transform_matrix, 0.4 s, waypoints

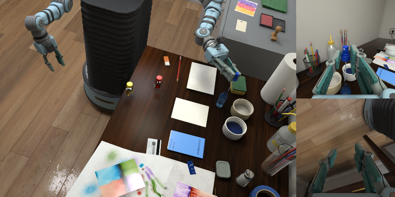R 504 -126 719, 0 26 -97, -91 39 10, 44. L 456 658 950, 72 69 -1, 69 -72 0, 22. Camera 1280 483 1712, -60 -11 -79, -31 95 11
right matrix: -0.405 -0.914 0.001 0.504 -0.883 0.391 0.260 -0.126 -0.238 0.104 -0.966 0.719; gripper: 0.044
left matrix: 0.005 0.694 0.720 0.456 0.008 -0.720 0.693 0.658 1.000 0.002 -0.009 0.950; gripper: 0.022

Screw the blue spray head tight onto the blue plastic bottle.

left matrix: -0.002 0.693 0.721 0.456 0.005 -0.721 0.693 0.653 1.000 0.005 -0.001 0.933; gripper: 0.000
